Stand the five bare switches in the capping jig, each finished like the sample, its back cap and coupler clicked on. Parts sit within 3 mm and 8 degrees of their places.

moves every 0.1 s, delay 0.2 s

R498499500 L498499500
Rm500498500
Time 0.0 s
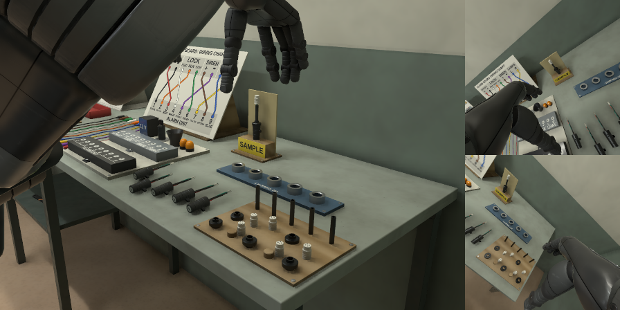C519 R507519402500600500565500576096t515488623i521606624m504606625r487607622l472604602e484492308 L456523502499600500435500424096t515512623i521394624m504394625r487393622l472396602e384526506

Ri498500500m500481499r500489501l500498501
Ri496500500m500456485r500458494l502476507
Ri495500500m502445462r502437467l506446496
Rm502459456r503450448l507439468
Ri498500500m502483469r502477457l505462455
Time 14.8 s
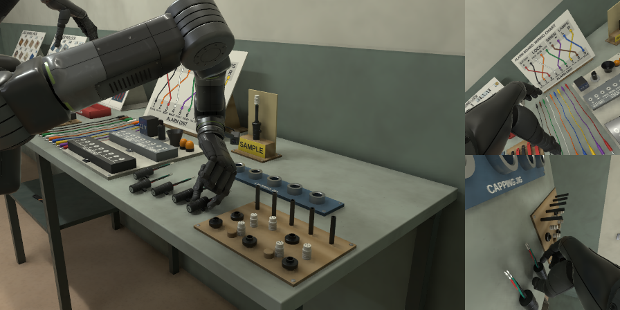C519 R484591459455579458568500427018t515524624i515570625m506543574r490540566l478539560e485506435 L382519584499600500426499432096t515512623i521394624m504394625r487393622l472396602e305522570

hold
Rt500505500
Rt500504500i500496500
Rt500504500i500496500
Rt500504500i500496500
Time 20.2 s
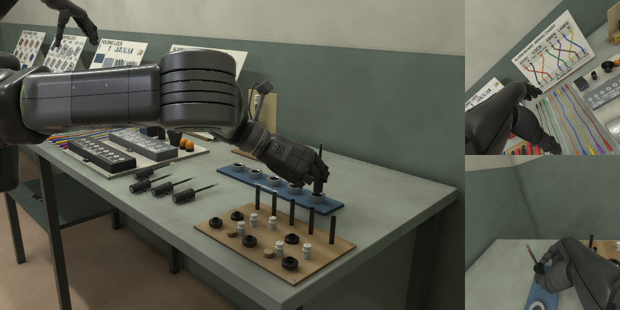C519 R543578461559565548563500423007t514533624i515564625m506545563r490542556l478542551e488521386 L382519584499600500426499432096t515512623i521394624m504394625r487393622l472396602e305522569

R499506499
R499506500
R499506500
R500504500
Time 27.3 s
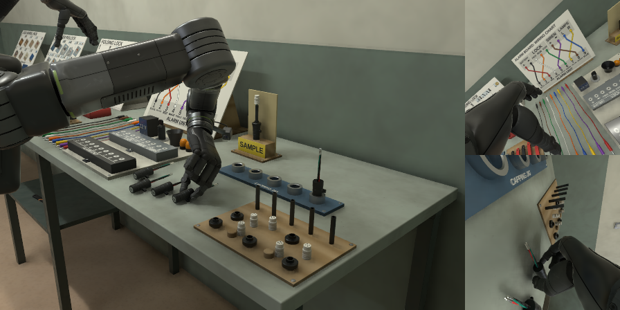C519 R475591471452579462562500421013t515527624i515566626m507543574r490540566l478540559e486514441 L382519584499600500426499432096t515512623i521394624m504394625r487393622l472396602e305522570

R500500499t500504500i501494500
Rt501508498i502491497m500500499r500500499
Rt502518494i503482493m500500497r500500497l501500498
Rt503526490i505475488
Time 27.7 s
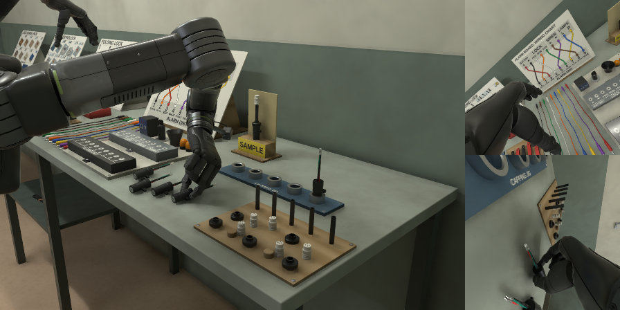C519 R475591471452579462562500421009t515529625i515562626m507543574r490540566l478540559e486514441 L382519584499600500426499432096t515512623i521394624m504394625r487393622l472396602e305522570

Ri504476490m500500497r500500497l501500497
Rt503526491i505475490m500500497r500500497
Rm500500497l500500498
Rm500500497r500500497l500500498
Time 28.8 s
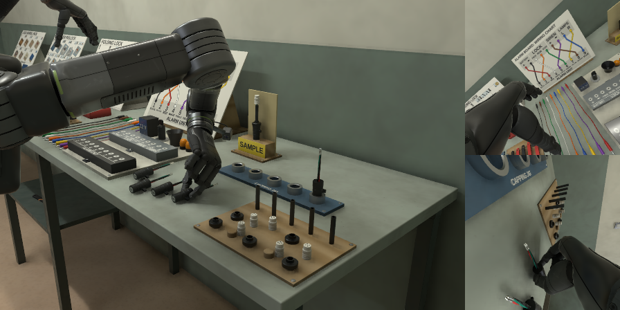C519 R475591471452579462562500421007t515530624i515561625m507544565r490541558l478541552e486515441 L382519584499600500426499432096t515512623i521394624m504394625r487393622l472396602e305522570

hold
R501490498m500501499r499501499
R502479499
R505467500502500497500
R508462500505500494500
R512470499508500491500e497476484
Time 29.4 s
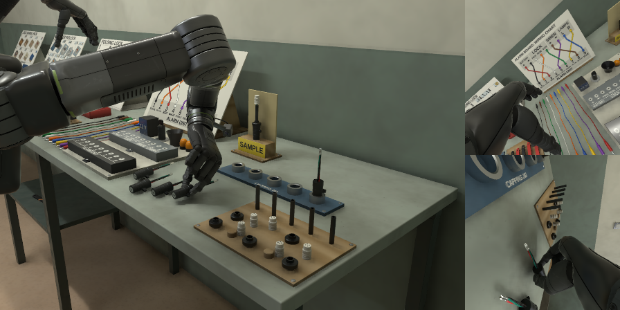C519 R476587471452579462562500421008t515530624i515561625m507545563r490542556l478542551e486513440 L382519584499600500426499432096t515512623i521394624m504394625r487393622l472396602e305522570

R515481498510500488500
R517488497511500486500
R517489497511500486500
R516489497511500486500
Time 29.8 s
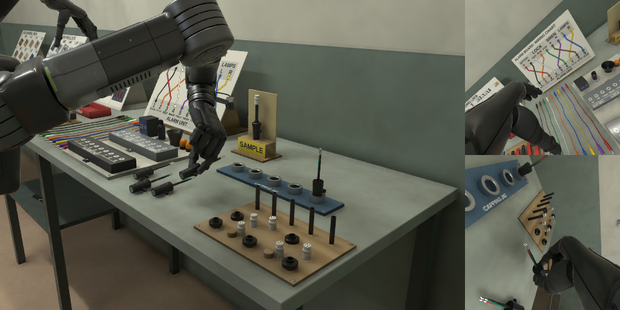C519 R481576471462588471562500421008t515530624i515561625m507546563r490542556l478542551e485503433 L382520584499600500426499432096t515512623i521394624m504394625r487393622l472396602e305523570

R516489498511499486500
R517489499512499486500
R517490498512500486500
R517490498511500486500
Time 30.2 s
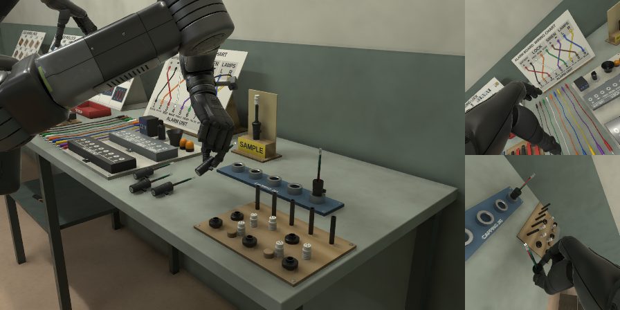C519 R488572471481597485562500422008t515530624i515561625m507546563r490542556l478542551e485499425 L382519584499600500426499432096t515512623i521394624m504394625r487393622l472396602e305523570

R517489498511500486500e498492483
R518489498512500486500
R518490499512500486500
R519493499511500486500
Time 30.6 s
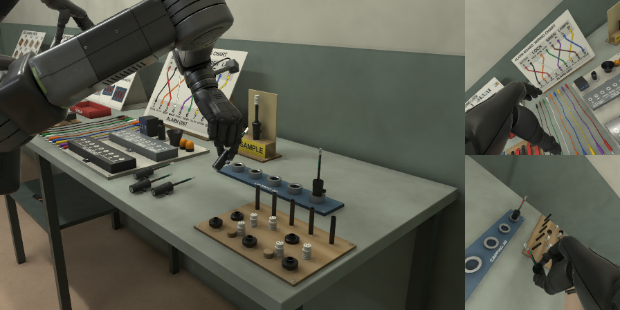C519 R496569471501600501562500422008t515530624i515561625m507546563r490542556l478542551e484496417 L382519584499600500426499432096t515512623i521394624m504394625r487393622l472396602e305522570

R520495499511500486500
R523498498511500486500
R526500498512500486500
R527502499512500486500e507518483
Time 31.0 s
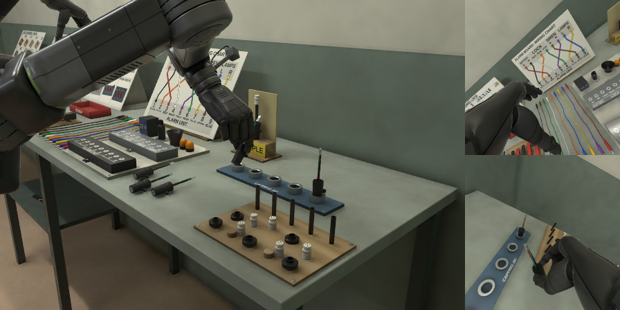C519 R505566472521596517563500422008t515530624i515561625m507546563r490542556l478542551e484495410 L382519584499600500426499432096t515512623i521394624m504394625r487393622l472396602e305522570

R526504500511500486500e510525484
R527504499511500486500e509526484
R527503499512499485500
R527505498512499485500e505522486
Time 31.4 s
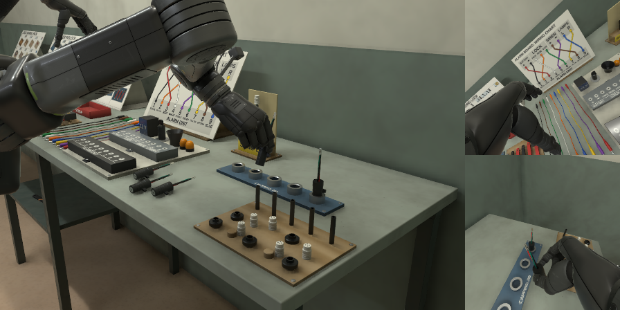C519 R517567472539586532563500422008t515530624i515561625m507546563r490542556l478542551e487502404 L382519584499600500426499432096t515512623i521394624m504394625r487393622l472396602e305522570

R526506499511500486500e506524488
R520515499509500490500
R512521499506500493500
R505523499
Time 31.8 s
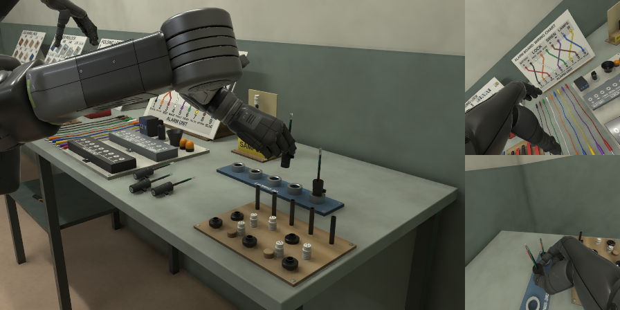C519 R529569473555571545563500423008t515530624i515561625m507546563r490542556l478542551e489512398 L382519584499600500426499432096t515512623i521394624m504394625r487393622l472396602e305522570

R502516500501500498500
R500508499
hold
hold
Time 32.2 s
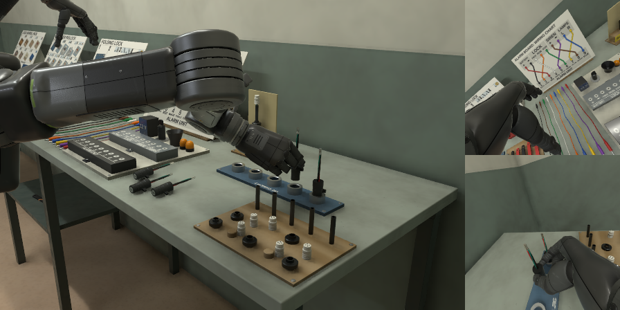C519 R533577473559564548563500423008t515530624i515561625m507546563r490542556l478542551e491517399 L382519584499600500426499432096t515512623i521394624m504394625r487393622l472396602e305522569

R499499499
hold
hold
hold
R499499500
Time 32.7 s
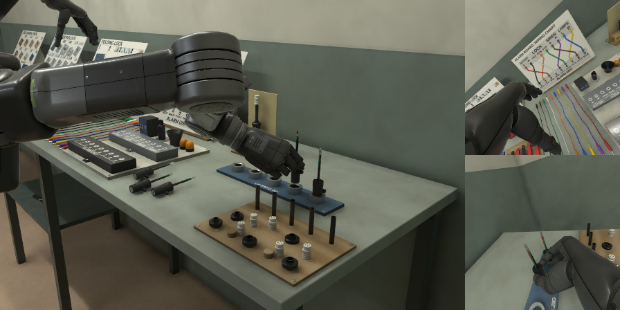C519 R533578473559564548563500423008t515530624i515561625m507546563r490542556l478542551e491517399 L382519584499600500426499432096t515512623i521394624m504394625r487393622l472396602e305522569

hold
hold
R500498499
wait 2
R499500499501500500500
R499502498
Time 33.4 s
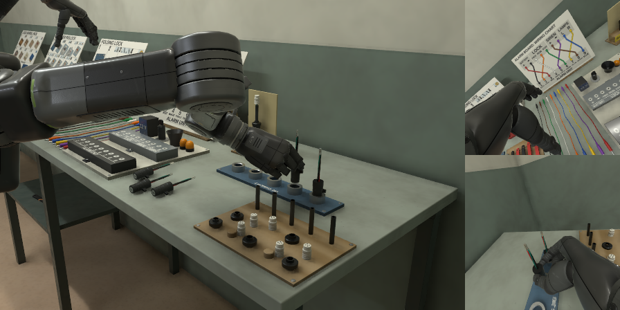C519 R533577473559564548563500423008t515530624i515561625m507546563r490542556l478542551e491517399 L382519584499600500426499432096t515512623i521394624m504394625r487393622l472396602e305522569

R499504497
R500504497501500500500
R500505498
R500506499
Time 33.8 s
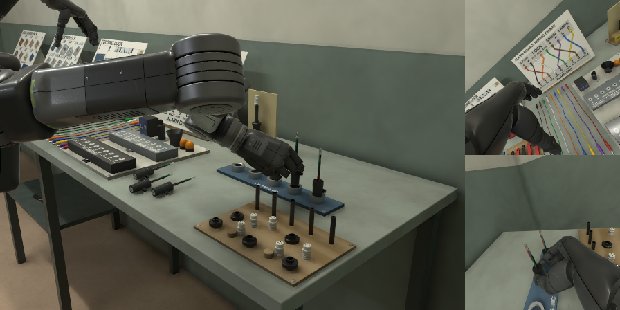C519 R532579473559564549563500423008t515530624i515561625m507546563r490542556l478542551e491518399 L382519584499600500426499432096t515512623i521394624m504394625r487393622l472396602e305522569

R499506500
R499506499
R500505499
R500504499
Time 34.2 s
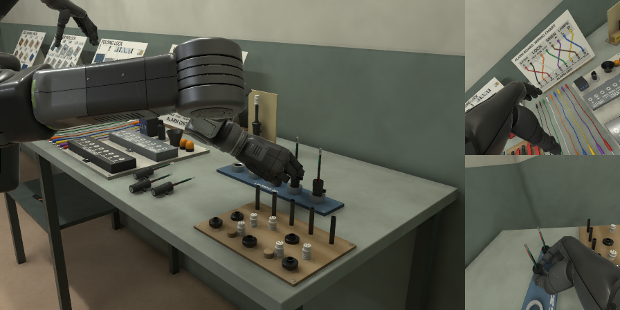C519 R533582473559564549563501423008t515530624i515561625m507546563r490542556l478542551e491519399 L382519584499600500426499432096t515512623i521394624m504394625r487393622l472396602e305522569

R500503499
R500502499
hold
hold
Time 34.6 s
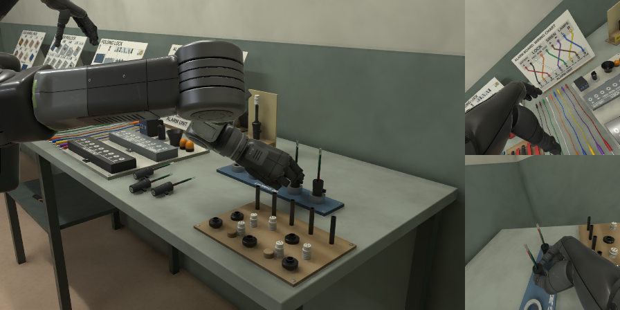C519 R533584472559564549563501423008t515530624i515561625m507546563r490542556l478542551e491520399 L382519584499600500426499432096t515512623i521394624m504394625r487393622l472396602e305522569

hold
Rt501514496i502487496
Rt500499500i500499500
Ri500501500
Rt500499500i500501500
Rt500499500i500502500
Rt500498500i500502500
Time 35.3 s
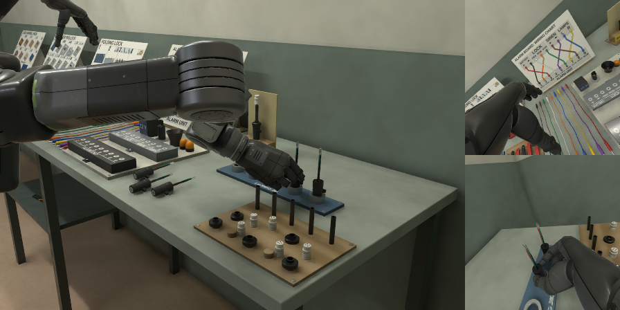C519 R533584472559564549563501423012t515528625i515563626m507546563r490542556l478542551e491520400 L382519584499600500426499432096t515512623i521394624m504394625r487393622l472396602e305522569

Rt500493499i499508499m500498503r500500503l500499503
Rt500495500i499507500m500499504r500499504
Rt500498500i500505500m499499507r501497505l501498506
Ri500501500m499500506r500499505l500499503
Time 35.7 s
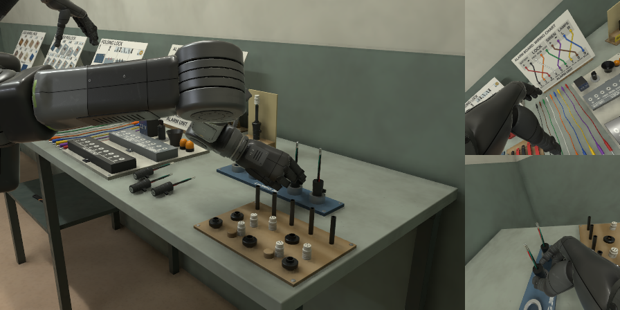C519 R533584472559564549563501423018t515524624i515568625m507544564r490542558l478541552e491520400 L382519584499600500426499432096t515512623i521394624m504394625r487393622l472396602e305522569

Rm500501504r500500504l500500503
Rm500500502r500501503l500500502
Rm500500502r500500502
Rr500500502
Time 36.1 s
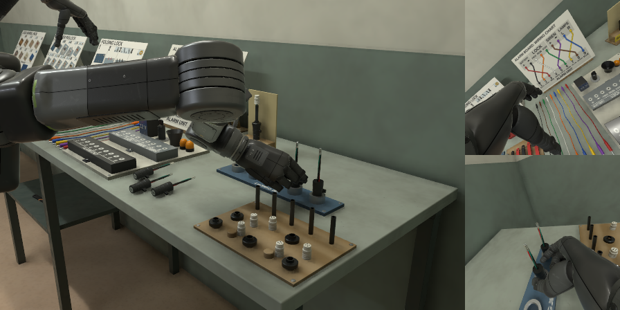C519 R533584472559564549563501423020t515523624i515571626m506544571r490540564l478540557e491520400 L382519584499600500426499432096t515512623i521394624m504394625r487393622l472396602e305522569

Rm500500502l501500501
R499498499m500500502r500500501
R496491497
R493481494l500499501
R488470490500500501500
R484464489498500502500e494484483 Le500500501
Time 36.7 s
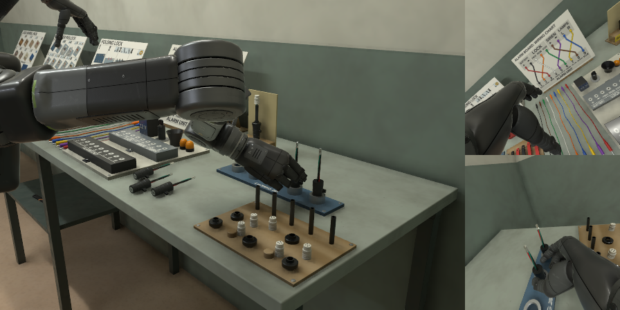C519 R532582472559564549563501423019t515523624i515571625m506544574r490540566l479540559e491520399 L382519584499600500426499432096t515512623i521394624m504394625r487393622l472396602e305522569

R479470494494500506500
R476481501491500511500
R476490505489500513500
R476493506488499513500
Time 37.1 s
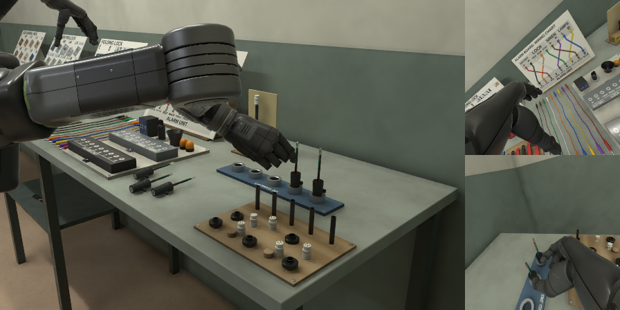C519 R525570469555570546564501423019t515523624i515571625m506544574r490540566l479539560e489514393 L382519584499600500426500432096t515512623i521394624m504394625r487393622l472396602e305522569

R475494506488499513500
R474493505488499513500e498485520
R474493505489500513500
R474493505489500513500
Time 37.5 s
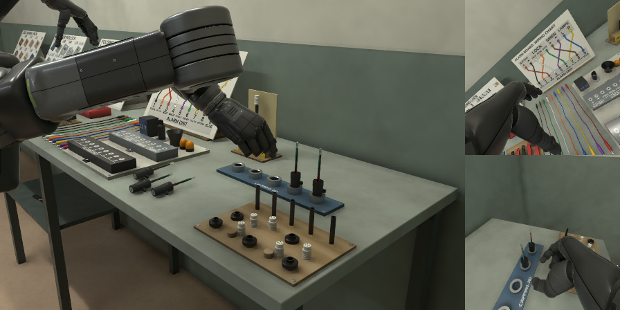C519 R514568471540585534564500423019t515523624i515571625m506544574r490540566l479539560e489509399 L382519584499600500426499432096t515512623i521394624m504394625r487393622l472396602e305522570

R474493506489499513500
R475494505488499513500
R475496505488499514500e494485524
R475499506489499514500e491481525
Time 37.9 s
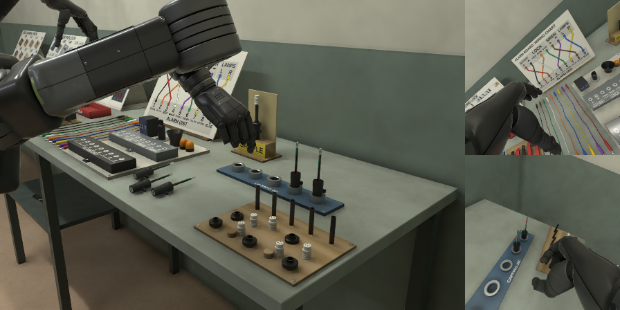C519 R502566473523595519565500424019t515523624i515571625m506544574r490540566l479539560e488504407 L382519584499600500426499432096t515512623i521394624m504394625r487393622l472396602e305522570

R475502505489500513500e491482526
R475506504488500512500e492488527
R474508505488499513500
R474510505489499513500
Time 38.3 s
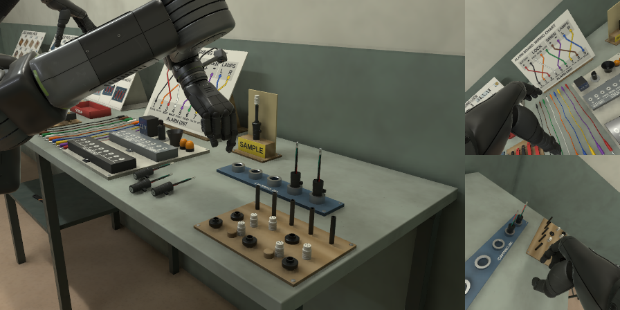C519 R491566475504600503565500424019t515523624i515571625m506544574r490540566l479539560e485498417 L382519584499600500426499432096t515512623i521394624m504394625r487393622l472396602e305522570

R475509506489500513500e495501527
R474510505489500513500e491497530
R473510505489500513500
R473510505489499513500
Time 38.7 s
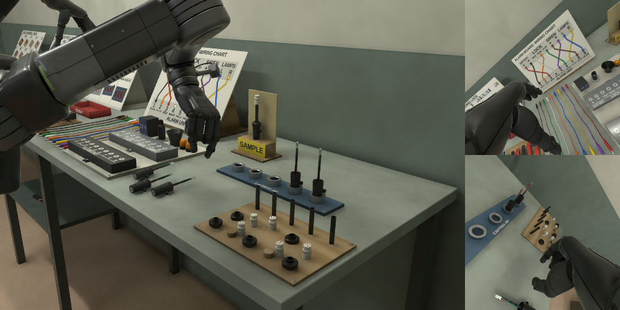C519 R480570477486598487566499425019t515523624i515571625m506544574r490540566l479539560e483497429 L382519584499600500426499432096t515512623i521394624m504394625r487393622l472396602e305522570

R473511505489499514500e495511527
R475512505489500513500e491507528
R479519503490500512500e491509528
R483526501491499510500
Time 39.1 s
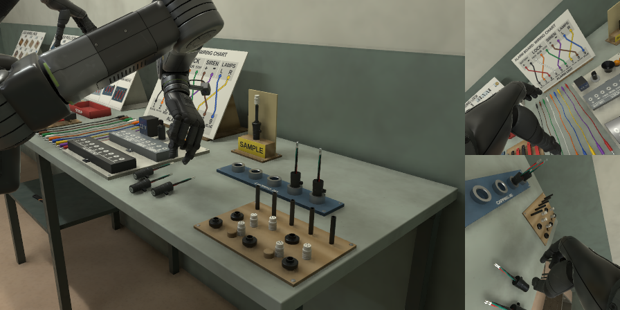C519 R468574479468590471567500425019t515523624i515571625m506544574r490540566l479539560e481499440 L382520584499600500426499432096t515512623i521394624m504394625r487393622l472396602e305522570

R491531499494499507500
R497532499497500504500
R501525499
R500517499
